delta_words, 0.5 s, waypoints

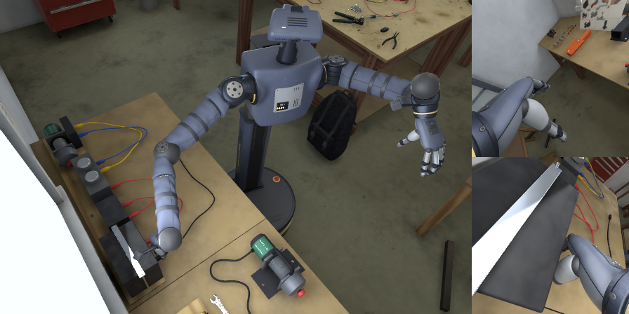R -214 1187 465, 5 97 -22, -54 21 81, 9, tips 12 33 124, 22 56 125, 7 58 125, -10 44 56, -22 42 51. L 578 787 628, 0 100 0, -36 0 93, 96, tips 15 12 123, 21 -106 124, 4 -106 125, -13 -107 122, -28 -104 102. Base. Camera 1248, 4 79 61, 100 -5 0

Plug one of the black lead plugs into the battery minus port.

R left 9 up 1 near 7 tipaway 2 tipleft 2 close 9t509532486i497482492m498487494r500500500l500500500 L left 1 down 1 near 2 tipaway 0 B500500500
